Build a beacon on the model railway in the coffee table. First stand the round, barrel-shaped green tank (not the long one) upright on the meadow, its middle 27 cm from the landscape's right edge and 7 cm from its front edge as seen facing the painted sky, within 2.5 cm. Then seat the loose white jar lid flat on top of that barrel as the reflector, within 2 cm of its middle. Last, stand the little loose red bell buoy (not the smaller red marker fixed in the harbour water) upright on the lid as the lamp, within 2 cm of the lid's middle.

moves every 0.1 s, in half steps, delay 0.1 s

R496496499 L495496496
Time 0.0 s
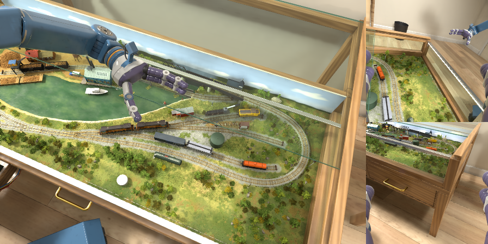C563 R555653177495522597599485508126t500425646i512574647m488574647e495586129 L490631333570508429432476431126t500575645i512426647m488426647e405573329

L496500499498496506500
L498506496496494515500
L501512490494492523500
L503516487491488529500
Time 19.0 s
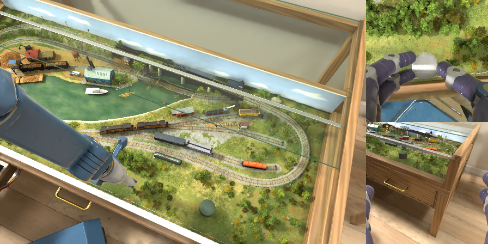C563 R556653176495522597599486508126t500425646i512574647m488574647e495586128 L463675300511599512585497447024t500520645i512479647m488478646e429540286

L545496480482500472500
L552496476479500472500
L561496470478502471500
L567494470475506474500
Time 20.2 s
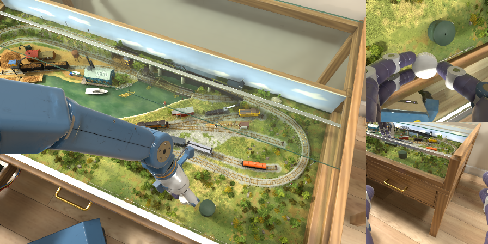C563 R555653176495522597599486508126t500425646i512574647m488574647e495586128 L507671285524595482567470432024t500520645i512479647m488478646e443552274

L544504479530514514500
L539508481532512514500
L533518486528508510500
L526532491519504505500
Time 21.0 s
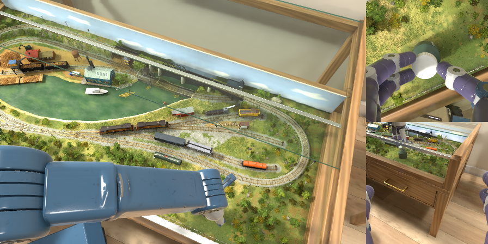C563 R556653176495522597599486508126t500425646i512574647m488574647e495586128 L519680282509599507560500420024t500520645i512479647m488478646e452568263

L497510497
hold
L497498497
hold
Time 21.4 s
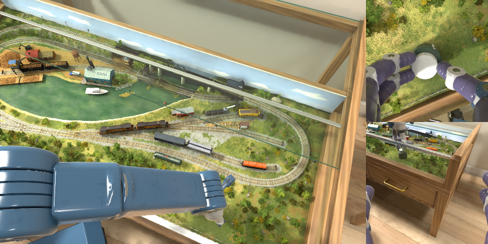C563 R555653176495522597599486508126t500425646i512574647m488574647e495586128 L520682282510599507560499420024t500520645i512479647m488478646e452569263

L496498499500500500500
hold
Lt500495498i500506498m500501500
Lt500499500i500501500
Lt500502500i500498500m500498500
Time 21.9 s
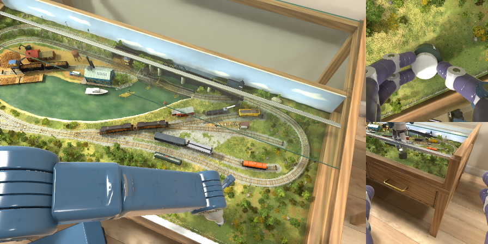C563 R555653176495522597599486508126t500425646i512574647m488574647e495586128 L519682282510599507560499420026t500521645i512478647m488478646e452569263

Lt500504500i500496500m500496500
Lt500508500i500493500m500493500
Lt500509500i500493500m500492501
Lt500506500m500496501
Li500498500
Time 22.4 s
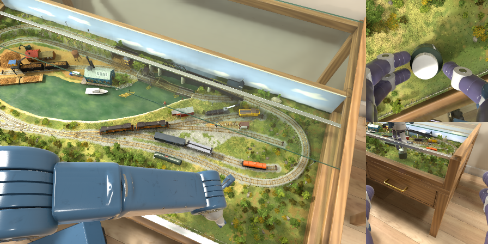C563 R555653176495522597599486508126t500425646i512574647m488574647e495586128 L519683282510599507560499420042t500530645i512471647m488471646e452569263

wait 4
L497496497
L497496495
hold
hold
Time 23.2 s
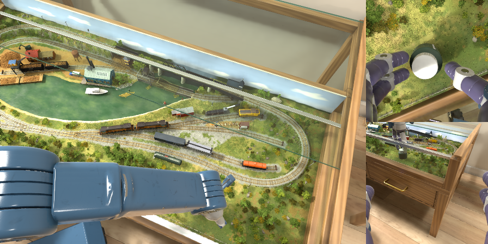C563 R555653176495522597599486508126t500425646i512574647m488574647e495586128 L519682282510599507560499420043t500530645i512470647m488471647e452569263

hold
L493472502
L491452508500504500500
L486454514504516498500
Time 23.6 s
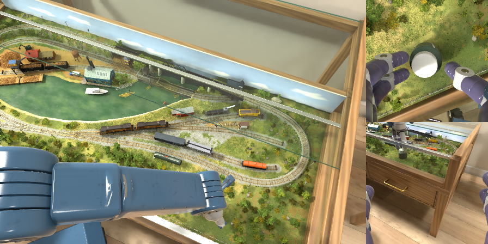C563 R556653176495522597599486508126t500425646i512574647m488574647e495586128 L519679282510599507560499420043t500530645i512470647m488471647e451565263

L478470520507530495500
L474484528507536495500
L473490532507538495500
L470494532508538496500
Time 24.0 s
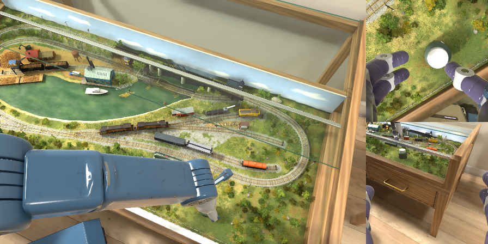C563 R555653176495522597599486508126t500425646i512574647m488574647e495586128 L515674287514599508542502409043t500531645i512470647m488471647e448558265

L469494534509538495500
L469492534508538494500
L468494536508538494500
L468494538511538493500
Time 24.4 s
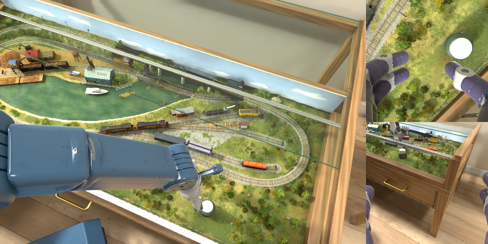C563 R555653176495522597599486508126t500425646i512574647m488574647e495586128 L509673295521597509515506401043t500531645i512470647m488471647e444553271

L466494537511536493500
L466494537509536492500
L465496539512536492500
L463496542513536490500
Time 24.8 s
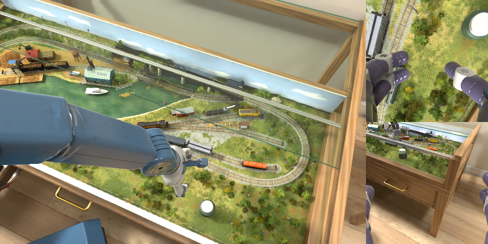C563 R555653176495522597599486508126t500425646i512574647m488574647e495586128 L503672303529595510489513401043t500531645i512470647m488471647e439549280

L461496540513534490500
L460496542515534492500
L457496545517534489500
L451494545519532487500
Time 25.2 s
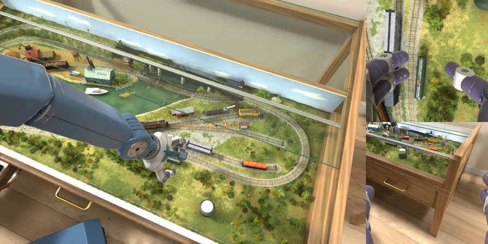C563 R555653176495522597599486508126t500425646i512574647m488574647e495586128 L495671313538592511466525409043t500531645i512470647m488471647e430547294

L450496547520530488500
L450498547523528488500
L449500549526526488500
L450500550529524490500
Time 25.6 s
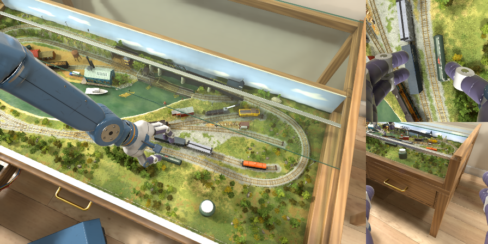C563 R555653176495522597599486508126t500425646i512574647m488574647e495586129 L486671322550586514451542423043t500531645i512470647m488471647e415549311

L452498548532522493500i500501500m500501500
L455500548534520497500t500496499i500504499m500503499
L461500546536520501500t500496500i500504500m500504500
L468502541535518505500t500497500i500502500m500502500
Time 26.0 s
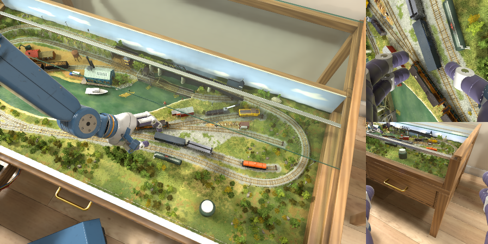C563 R555653176495522597599486508126t500425646i512574647m488574647e495586129 L477672333557579524443559443039t500529645i512472646m488472646e401555323

L475502536535518508500t500497500i500504500m500504500
L479502535534518510500i500502500m500502500
L483502533532516511500t500495499i500505499m500504499
L484502531534516513500t500501500i500501500m500500501
